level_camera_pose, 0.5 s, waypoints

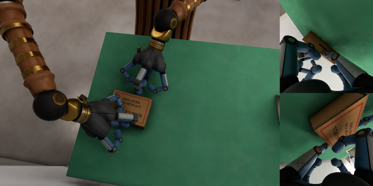R -75 660 144, 59 81 -1, 81 -59 -1, 15, tips 0 0 179, 34 0 133, 0 35 132, -34 0 132. L -25 671 277, -35 60 -72, 25 80 54, 12, tips 0 -2 177, 34 0 132, 0 -34 132, -34 0 132. Base. Camera 708, -3 93 38, 100 3 0
R481665286559581499581441499015t500500500i500500500m500500500r500500500 L494668319465560428525580554012t500500500i500500500m500500500r500500500 B500500500

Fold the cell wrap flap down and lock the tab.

R481664285559581499581441499015t500499500r500500501 L494668319465560428525580554014t500502501i501500500
